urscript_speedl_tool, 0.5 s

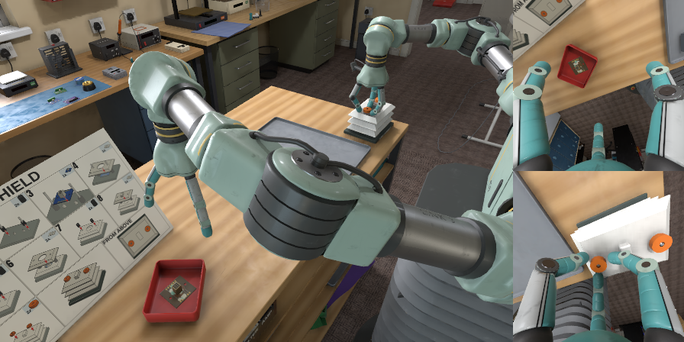R 341 549 996, 0 100 0, 100 0 -3, 34, tips 0 -25 146, 21 12 146, -22 12 146. L -144 435 460, 0 100 0, 54 0 84, 142, tips 0 82 147, 71 -41 147, -71 -41 147. Base. Camera 655, -3 62 78, 100 5 0

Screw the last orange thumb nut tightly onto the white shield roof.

speedl(in_tool([-0.002, -0.001, 0.000, -0.01, 0.01, -2.16]), a=5) # right
rq_move(194) # right
set_thumb([0.000, 0.000, 0.000]) # right
set_index([0.000, 0.000, 0.000]) # right
set_middle([0.000, 0.000, 0.000]) # right
speedl(in_tool([0.000, 0.000, 0.000, 0.00, 0.00, 0.00]), a=5) # left
rq_move(0) # left
set_thumb([0.000, 0.000, 0.000]) # left
set_index([0.000, 0.000, 0.000]) # left
set_middle([0.000, 0.000, 0.000]) # left
set_base([0.000, 0.000, 0.000])
